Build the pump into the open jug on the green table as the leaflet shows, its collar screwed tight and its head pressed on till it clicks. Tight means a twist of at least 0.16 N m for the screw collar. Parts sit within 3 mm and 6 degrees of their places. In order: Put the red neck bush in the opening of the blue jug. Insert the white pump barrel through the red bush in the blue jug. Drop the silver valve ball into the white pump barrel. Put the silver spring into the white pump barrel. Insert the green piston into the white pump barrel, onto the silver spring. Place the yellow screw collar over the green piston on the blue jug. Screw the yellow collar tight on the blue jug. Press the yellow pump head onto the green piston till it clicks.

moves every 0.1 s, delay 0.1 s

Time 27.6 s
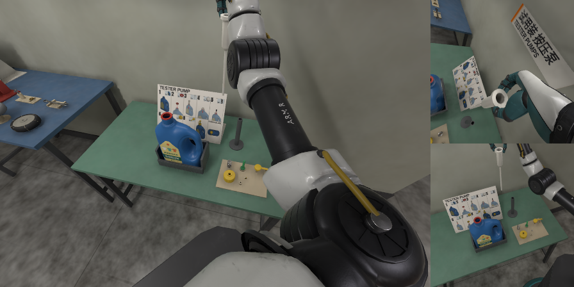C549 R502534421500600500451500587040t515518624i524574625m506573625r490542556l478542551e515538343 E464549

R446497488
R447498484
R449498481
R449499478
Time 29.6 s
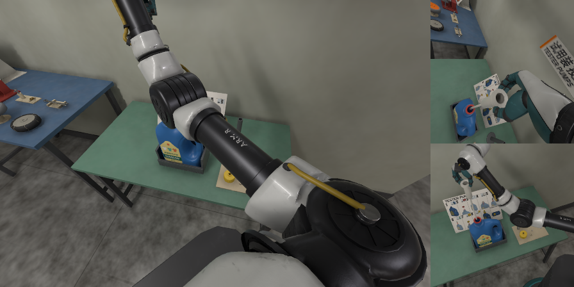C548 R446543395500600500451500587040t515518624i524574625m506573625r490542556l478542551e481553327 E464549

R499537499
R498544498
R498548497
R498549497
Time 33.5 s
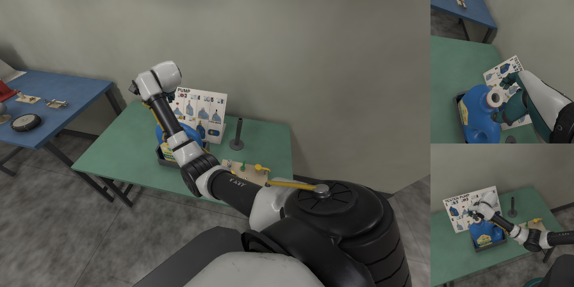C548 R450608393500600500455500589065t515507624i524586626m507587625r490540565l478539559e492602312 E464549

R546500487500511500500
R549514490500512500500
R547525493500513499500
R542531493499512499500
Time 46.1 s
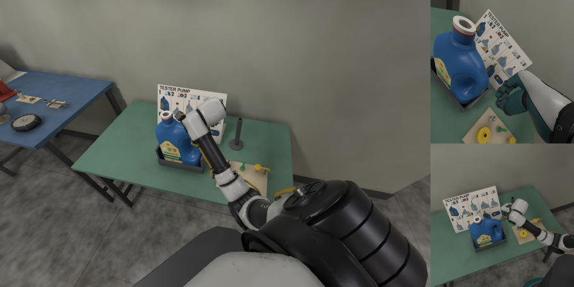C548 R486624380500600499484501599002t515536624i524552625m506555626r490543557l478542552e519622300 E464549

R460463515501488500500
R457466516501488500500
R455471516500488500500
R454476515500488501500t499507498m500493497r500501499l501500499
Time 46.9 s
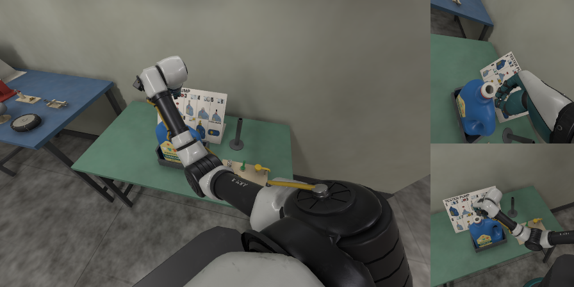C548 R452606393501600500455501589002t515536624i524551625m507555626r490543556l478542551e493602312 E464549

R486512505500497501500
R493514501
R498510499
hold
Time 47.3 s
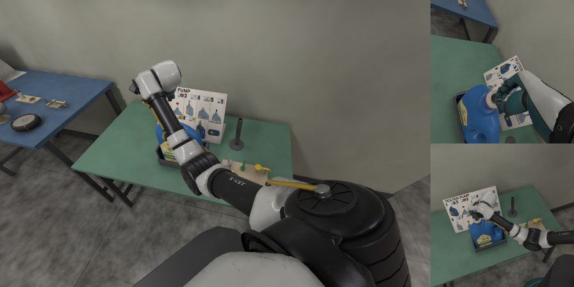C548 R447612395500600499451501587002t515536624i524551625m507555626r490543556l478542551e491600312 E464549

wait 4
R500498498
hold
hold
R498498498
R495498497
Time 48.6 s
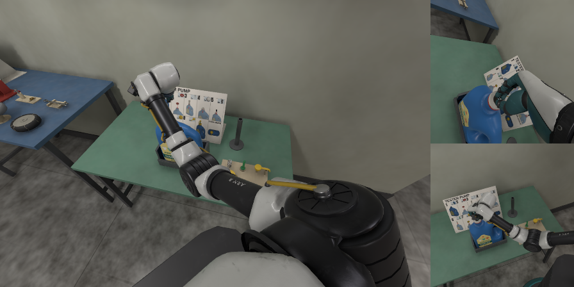C548 R446612394500600500451500587002t515536624i524551625m507555626r490543556l478542551e490600312 E464549

Rt499500500i500499500m500499500
Rt500498500i500502500m500502500
Rt500496500i500505500m500504500
Rt500490500i500515501m500513500r500499502l500499501
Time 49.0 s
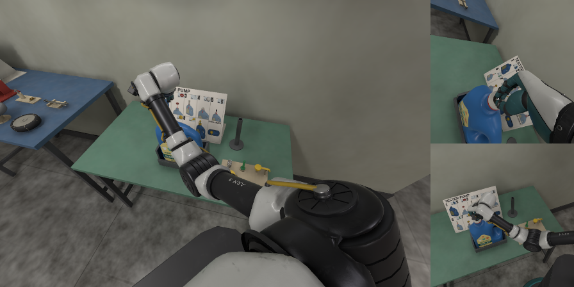C548 R446612394500600500451500587006t515534624i524553625m507557626r490543556l478542551e490600312 E464549

Rt500485500i500517500m500518499r500496504l501497503
Rt500489500i500517500r500499505l500498505
Ri500510500r500499503
Rr500501504l500500502
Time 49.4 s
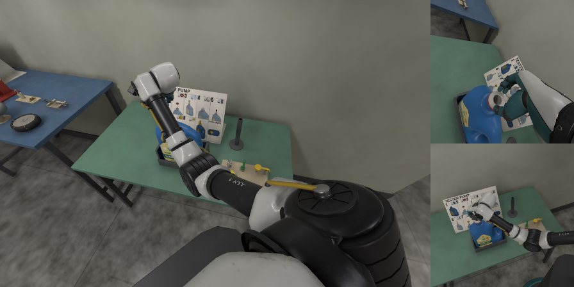C548 R446612394500600500451500587038t514520624i524573625m507574625r490541561l478539555e490600312 E464549

Rl501500502
Rr500501503
Rr500500502l501500502
R501493498l500500502
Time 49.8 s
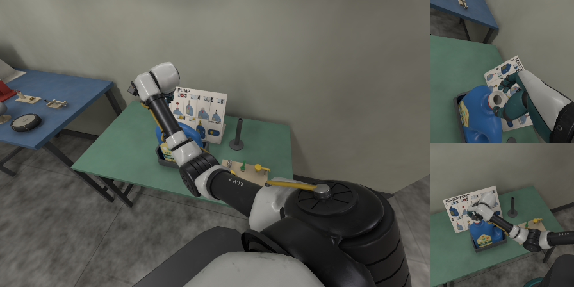C548 R446612394500600500451500587040t514520624i524574625m507575625r490542564l479539557e490600312 E464549

R502483498r500499501
R513481497r500499501l500500501
R531488494
R545500493
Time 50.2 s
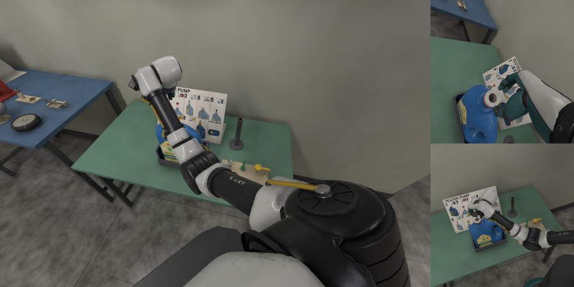C548 R452606393500600500451500587040t514520624i524574625m507575625r490540565l479539559e494601313 E464549

R549510496r500500501
R546519501
R540528505
R538533504
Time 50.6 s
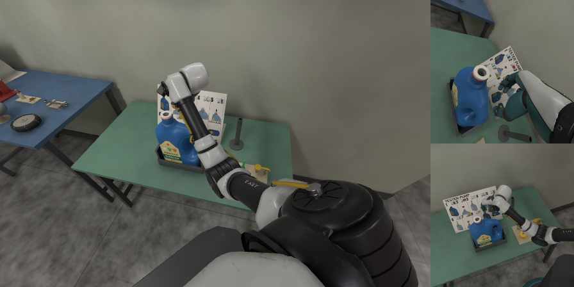C548 R472615394500600500451500587040t514520624i524574625m507575625r490540566l479539559e512611314 E464549

R540533500
R542531495
R543530491
R543529488
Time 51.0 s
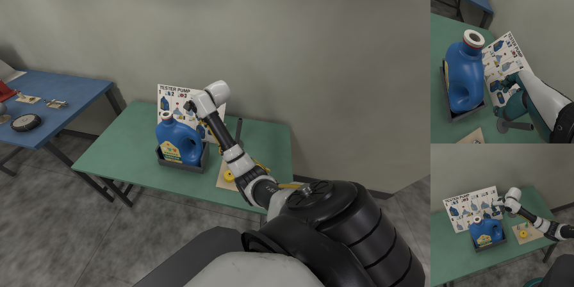C548 R490629393500600500451500587040t514520624i524574625m507575625r490540566l479539559e536617310 E464549

R543527485
R542526482
R540526479
R535530478
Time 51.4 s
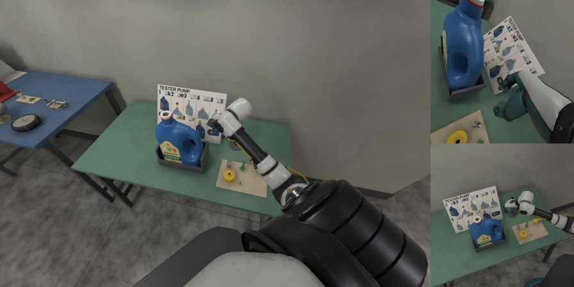C548 R508642387500600500451500587040t514520624i524574625m507575625r490540566l479539559e565615303 E464549

R529538481
R520544487
R511547493
R504545496
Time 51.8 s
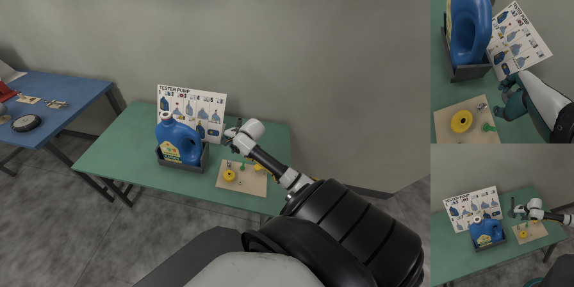C548 R517660381500600500451500587040t514520624i524574625m507575625r490540566l479539559e574615293 E464549

R502538498
R501530499
R500522500
R499514500
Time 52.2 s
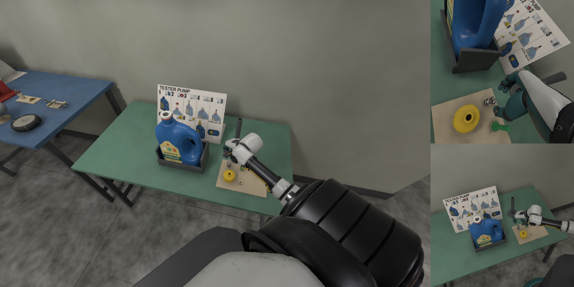C548 R518675381500600499451500587040t514520624i524574625m507575625r490540566l479539559e568620289 E464549

hold
hold
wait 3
R499499500
hold
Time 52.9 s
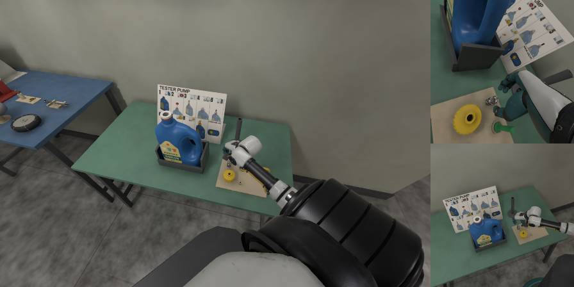C548 R518676381500600500451500587040t514520624i524574625m507575625r490540566l479539559e567620289 E464549

hold
hold
R499507501
R498516502
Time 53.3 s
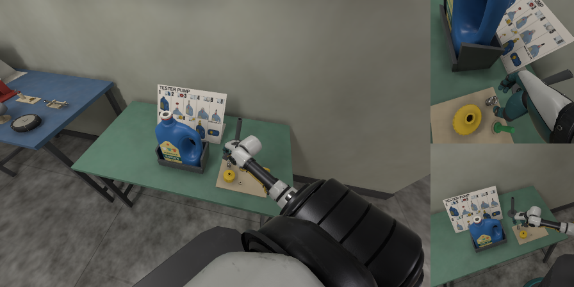C548 R518678381500600500451500587040t514520624i524574625m507575625r490540566l479539559e566621289 E464549

R497518501
R498514501
R499508499
hold
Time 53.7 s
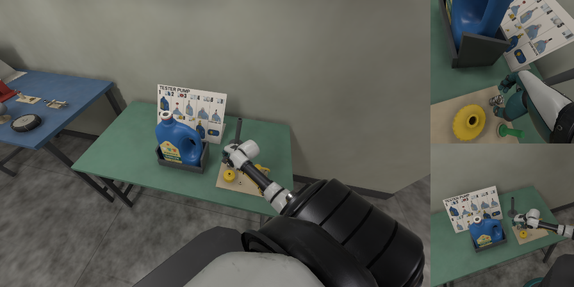C548 R518685382500600500451500587040t514520624i524574625m507575625r490540566l479539559e562623289 E464549

R500499499
hold
Rt501505500i500495500m500495500
hold
Rt500505500i500495500
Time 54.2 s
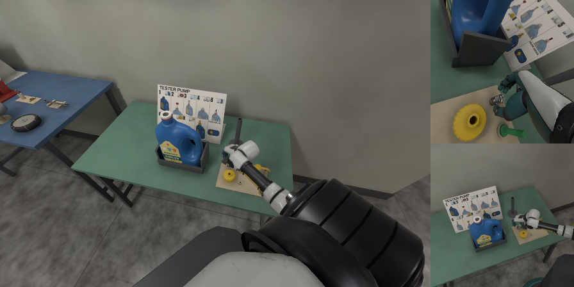C548 R518685382500600500451500587035t515522624i524571626m507572625r490540566l479539559e562623289 E464549

Rt500504500i500494500m500495500
Rt500504500i500495500
Rt500504500i500494500m500495500
Rt500504500i500494500m500495500
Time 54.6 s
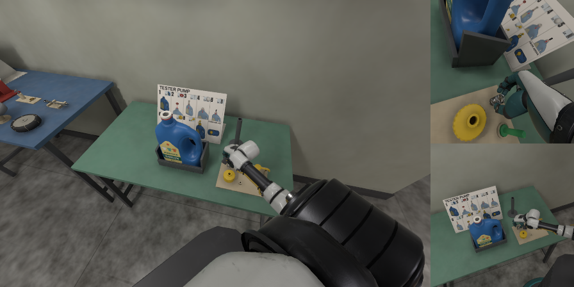C548 R518685382500600500451500587022t515528624i524564626m507566625r490540566l479539559e562623289 E464549

Rt500505500i500494500m500495500
Ri500494500m500495500
Rt500502500i500498500m499500500
Rt500506498i499497499m499499499r500500499
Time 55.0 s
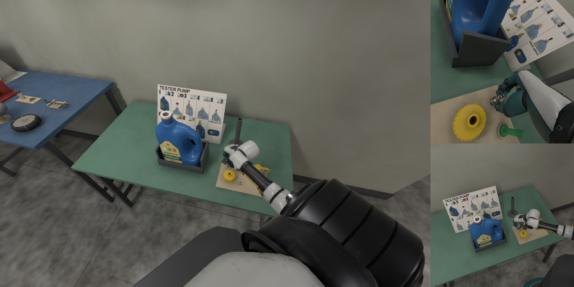C548 R518685382500600500451500587017t515529625i524559626m507562626r490540566l479539559e562623289 E464549

Rt501511497i499496498m500497498r500500497l501500498
Rt501511497i499495498m500496498
Rt502511497i499493498m500495498r500500497l501500497
Rr500500497
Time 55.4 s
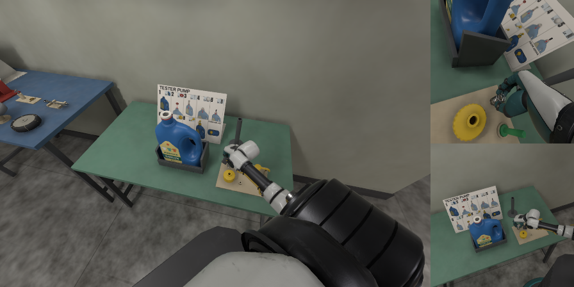C548 R518685382500600500451500587015t515531624i524559626m506562625r490540564l479539557e562623289 E464549

Rr500500497l501500498
R499497499r500500497l500500498
R499488499
R499476498r500500497l500500498
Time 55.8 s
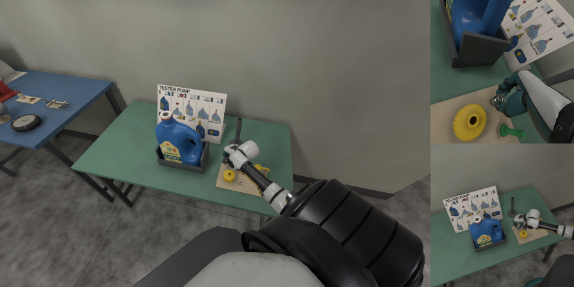C548 R518683381500600500451500587015t515531624i525559626m506562625r490540560l479539554e563622289 E464549

R498462499
R497454499
R492447502r500501498l500501499
R487446503
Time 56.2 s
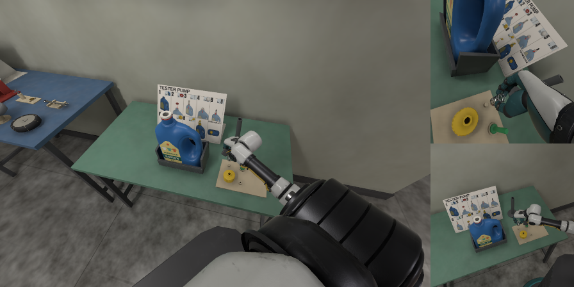C548 R516665382500600500451500587015t515531624i525559626m506562625r490540558l479539553e570618292 E464549

R481444504
R478447504r499501499l500501499
R473450504
R469454504
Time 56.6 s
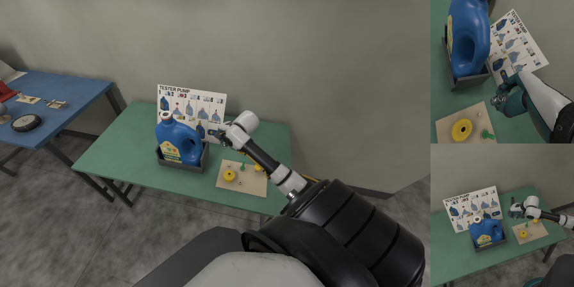C548 R507642383500600500451500587014t515531624i525559626m506562625r490542556l478541551e565616300 E464549

R465457505i498493497m500496499r500502499l500501499
R462460506
R459463508
R457464509
